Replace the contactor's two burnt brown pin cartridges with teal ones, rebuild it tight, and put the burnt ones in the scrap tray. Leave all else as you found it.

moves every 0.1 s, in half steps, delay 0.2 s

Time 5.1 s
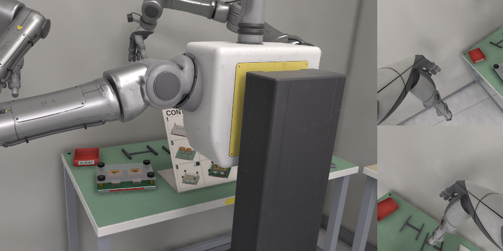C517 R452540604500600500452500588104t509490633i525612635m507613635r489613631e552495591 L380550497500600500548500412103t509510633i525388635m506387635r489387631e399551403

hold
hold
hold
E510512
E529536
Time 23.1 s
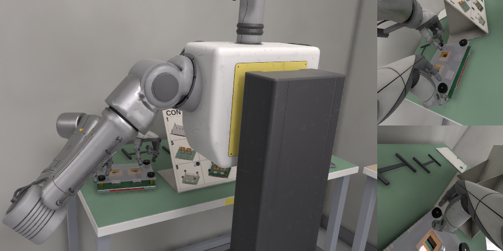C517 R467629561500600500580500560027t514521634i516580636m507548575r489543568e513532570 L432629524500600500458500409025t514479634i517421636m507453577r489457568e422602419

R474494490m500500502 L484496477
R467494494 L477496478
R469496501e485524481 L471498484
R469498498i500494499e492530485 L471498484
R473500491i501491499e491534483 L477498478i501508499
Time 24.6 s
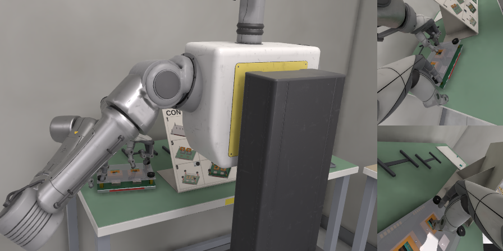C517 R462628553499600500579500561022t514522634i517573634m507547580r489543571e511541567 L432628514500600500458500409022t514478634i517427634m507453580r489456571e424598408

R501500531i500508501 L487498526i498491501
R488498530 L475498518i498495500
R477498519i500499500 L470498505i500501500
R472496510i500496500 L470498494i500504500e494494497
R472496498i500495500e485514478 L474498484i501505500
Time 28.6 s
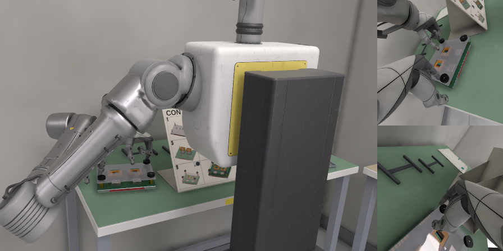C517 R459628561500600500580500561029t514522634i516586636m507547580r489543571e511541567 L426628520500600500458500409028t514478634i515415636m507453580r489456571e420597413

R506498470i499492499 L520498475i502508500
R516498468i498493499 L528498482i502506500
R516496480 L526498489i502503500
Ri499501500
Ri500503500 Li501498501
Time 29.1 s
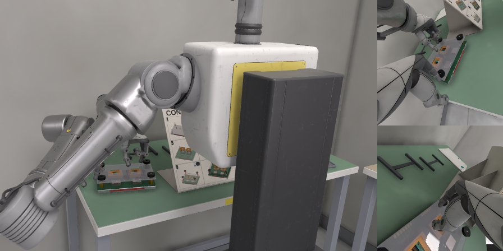C517 R457628555500600500579500561024t514522634i517576635m507547580r489543571e509542565 L426628514500600500459500409023t514478634i516424635m507453580r489456571e423597408

Li500497501
R504500498i499505501 L504500501i500495501
R518500495i499506501 L518500501i499493501
R532500495 L531500505i499492500
R538500500i499508501 L536498514i499491501
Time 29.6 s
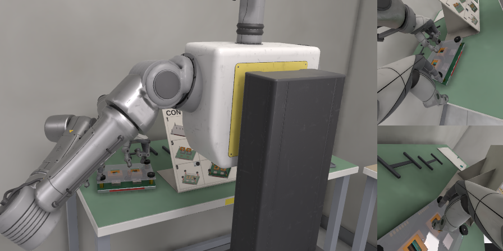C517 R458628554500600500580500561023t514522634i517576635m507547580r489543571e509542565 L428628514500600500458500409022t514478634i518426635m507453580r489456571e423597408

R537498510i499510501 L531496523i498489501
R526498522i499511501 L517496529i498488501
R514500529i499511501 L500498530i498490500
R500500530 L485500525
R488498524i500499500 L476498514i500503500
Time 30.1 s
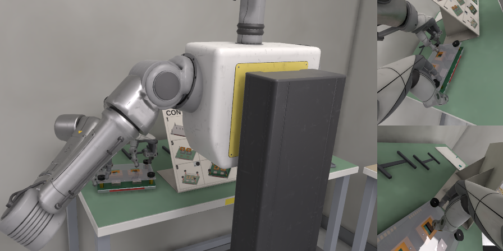C517 R465627554499600500579500561025t514522634i516580636m507547580r489543571e513541570 L434628517500600500458500409026t514478634i516418636m507453580r489456571e424600412

R479498516i501495499 L472496501i501506500
R473498508i501494499 L471496493
R473498500i501494499 L474498484i501506500e497492489
R474496490i501492500 L479498478i501507500
R481496479i500491499 L493500472i501509499
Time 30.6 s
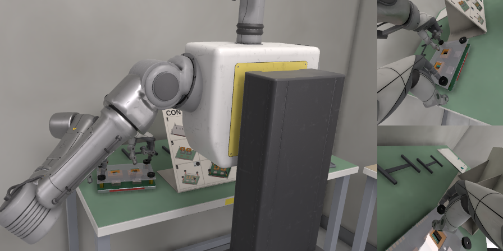C517 R461628561500600500580500560028t514522634i516586636m507547580r489543571e513541569 L428628521500600500458500409028t514478634i516415636m507453580r489456571e420598415

R489496471i500491499 L506500470i501510499
R506498467i499493499 L520498472i501509499
R519496468 L532498480
R530496476 L539498490i502502500
R535498489i499502501 L538498503i501499500
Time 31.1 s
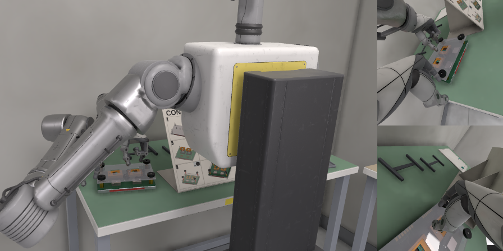C517 R456628556500600500579500561024t514522634i518576635m507547580r489543571e509542565 L425628515500600500459500409024t514478634i516424635m507453580r489456571e422597408

R535500500i499504501 L533498514i500497501
R531500510i499508501 L525498523i500494501
R523500519i499510501 L512498525i499493501
R514500526i499511501 L500498527i499492501
R501500531i499510501 L487498523i498491501
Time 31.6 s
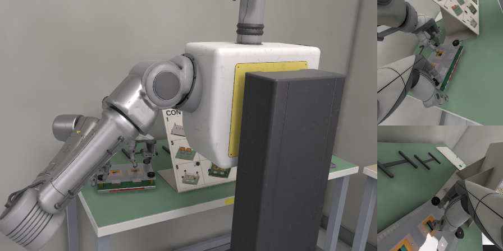C517 R464627553499600500579500561021t514522634i516572634m507547580r489543571e512541569 L433628516500600500458500409022t514478634i518427635m507453580r489456571e424599410

R487500532i500505501 L475498518i498493500
R475498521i501500500 L466498507i498497500
R471496508i501496500 L467498494e494492497
R473496497 L472498483i499502500
R476496488i501493499 L484498477i500504500
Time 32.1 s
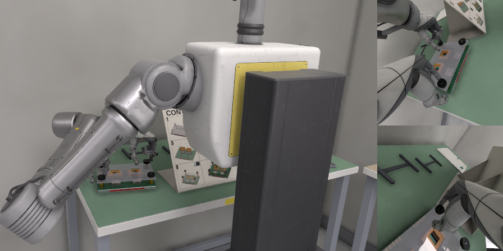C517 R463628560500600500580500561028t514522634i516585636m507547580r489543571e513541570 L429628521500600500458500409027t514478634i516416636m507453580r489456571e421599415

R482496481i500491499 L495498473i501506500
R490498472i500490499 L505498472i502508499
R506498467i499492499 L519498474i502509499
R520498467i499495499 L532498480i502508499
R532496478i499500500 L542498490i502504500
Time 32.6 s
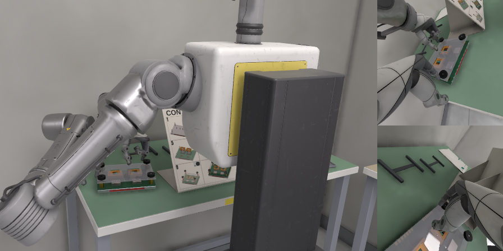C517 R456627558500600500579500561025t514522634i517580635m507547580r489543571e509541565 L424628516500600500459500409028t514478634i514416636m507453580r489456571e421596410

R535496489i500503500 L543496504
R535500500i499506501 L535498516i501497501
R531500510i499509501 L525498523i500494501
R523500522i499510502 L512498528i499491502
R512500528i499511502 L501498528i498490501
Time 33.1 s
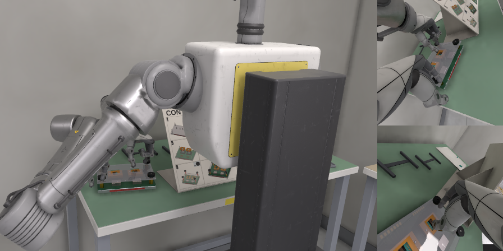C517 R463627553499600500579500561021t514522634i517572634m507547580r489543571e511541568 L432627514500600500459500409021t514478634i518429634m507453580r489456571e424598409

R500500530 L487498526i498490501
R487500529i500504500 L475500518i498493500
R477498519i500498499 L468498505
R472496510i501495499 L470498494i499501500e494492497
R473496497 L474496484i500504500e497492489
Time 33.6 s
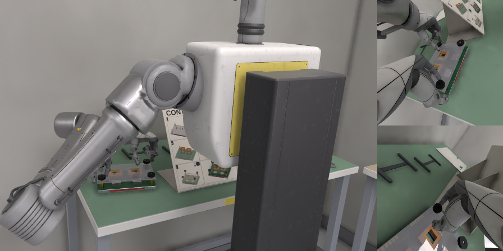C517 R465627558500600500580500561027t514522634i516584636m507547580r489543571e514540571 L432627520500600500458500409027t514478634i516417636m507453580r489456571e421599415

R476496488i501492500 L482496478i500505500
R482496481i500491499 L492498473i501507500
R490498472i500490499 L506498473i501506500
R506498467 L520498475i502507499
R520498470i499496500 L530498482
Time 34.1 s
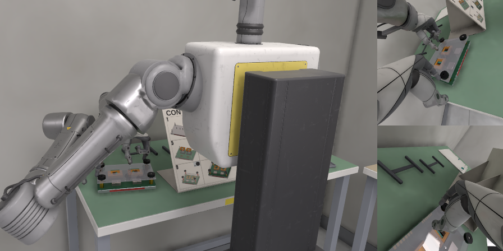C517 R457627559500600500579500561027t514522634i517582636m507547580r489543571e510541566 L425627517500600500459500409027t514478634i515416636m507453580r489456571e421597411

R532496478i499501500 L541498491
R536498487i499503500 L543496504
R535500500i499507501 L535498516i500496501
R531500510i498510502 L526498525i500493502
R525500520i499511502 L514498529i499489502
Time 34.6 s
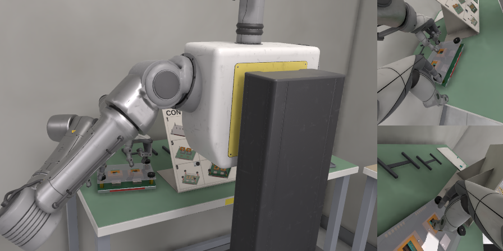C517 R461627553499600501579500561021t514522634i517571634m507547580r489543571e511541567 L430627513500600500459500409021t514478634i517428634m507453580r489456571e423598408

R514500529i499511501 L501498531i499487502
R500500530i500509500 L487498526i498488501
R492500526i500502500 L480500522i498492501
R505500518i500497500 L494500521i498498500e498508526
R520498516i500495500 L512498522i500503500e502516530
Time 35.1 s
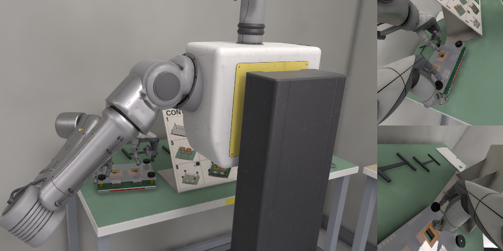C517 R466627557500600500580500561027t514522634i516583636m507547580r489543571e514540571 L433627519500600500458500409025t514478634i518420636m507453580r489456571e422600414

R523498510 L515496516i500505499
hold
hold
L501500499i500501500
hold
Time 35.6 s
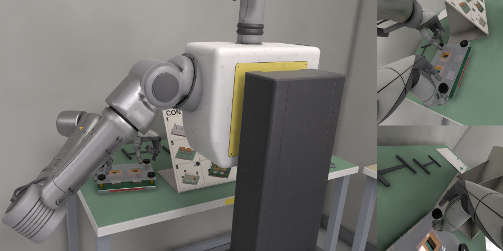C517 R467627562499600500579500561026t514522634i516581636m507547580r489543571e516539574 L432627524500600500458500409026t514478634i516419636m507453580r489456571e422601419

hold
hold
L503500500
hold
hold
